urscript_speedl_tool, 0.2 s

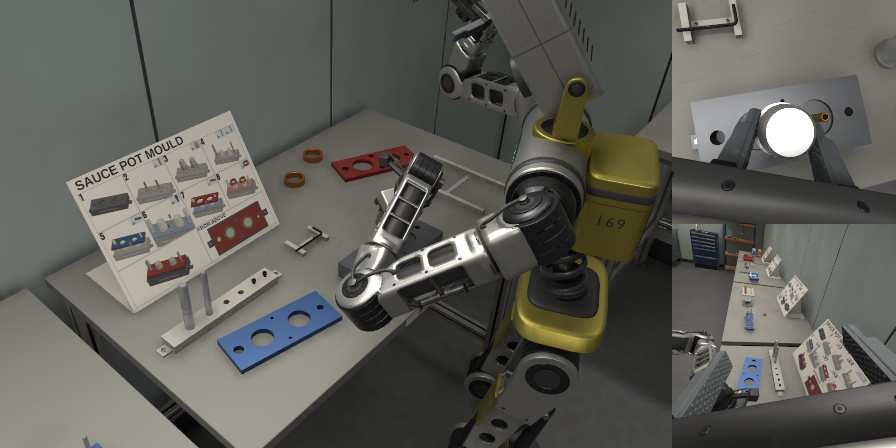R 195 403 1211, -80 16 -57, -58 -40 71, 110. L 125 817 1112, -21 86 46, 90 -1 44, 46. Base. Camera 944, 0 60 80, 100 -1 0

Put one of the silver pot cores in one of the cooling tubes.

speedl(in_tool([0.000, 0.000, 0.000, 0.00, 0.00, 0.00]), a=5) # right
rq_move(0) # right
speedl(in_tool([-0.049, -0.102, 0.022, 0.21, 0.01, -0.30]), a=5) # left
rq_move(172) # left
set_base([0.000, 0.000, 0.00])
